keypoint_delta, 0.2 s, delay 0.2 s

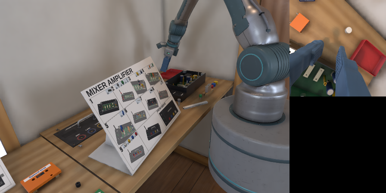R 99 359 1153, -26 93 26, 34 -16 93, 32. Base. Camera 1282, -3 43 90, 100 7 0

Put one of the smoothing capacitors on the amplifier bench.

R545498515561512505579504495 B500500500
